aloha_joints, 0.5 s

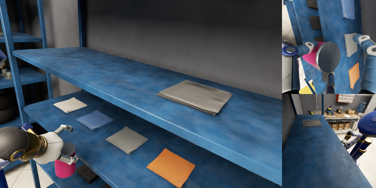R joints -45 -56 4 129 24 63 33, 127 225 988, 21 71 -67, 93 8 36, 87, tips 0 -37 147, 57 34 147, -39 31 149. Torso joints 252. Camera 295 -276 1424, 15 91 -39, 99 -13 10
[-0.788, -0.969, 0.071, 2.259, 0.426, 1.095, 0.573, 0.61, 0.000, -0.037, 0.147, 0.057, 0.034, 0.147, -0.039, 0.031, 0.149, 0.252]

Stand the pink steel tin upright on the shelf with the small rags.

[-0.765, -0.787, 0.170, 2.217, 0.474, 0.939, 0.574, 0.51, 0.000, -0.021, 0.143, 0.058, 0.034, 0.147, -0.023, 0.013, 0.146, 0.252]
